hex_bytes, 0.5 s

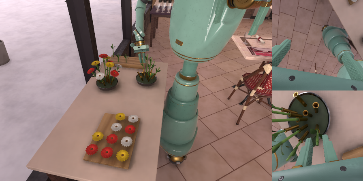R 50 625 1118, 13 91 -40, -81 33 48, 22. L 295 158 507, 0 100 0, -49 0 87, 110. Base. Camera 1551, 0 63 77, 100 0 0

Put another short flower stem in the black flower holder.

8017F97618098017F5CD0800800800800800800000800800800
